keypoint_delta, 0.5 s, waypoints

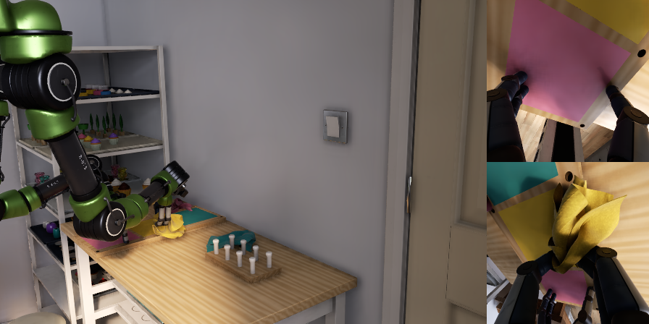R -303 548 1580, -20 95 24, 46 31 -83, 0, tips 0 -9 147, 12 3 144, -12 2 145. L -459 571 1522, 0 100 1, 86 1 -52, 120, tips 0 69 146, 12 -68 147, -12 -69 147. Base. Camera 1383, -1 21 98, 100 3 0

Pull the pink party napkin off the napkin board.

R494500500499501499499501499t500536475i500478489m500478487 L499517501486498505512500490t500497500i500504502m500509502 B500500500
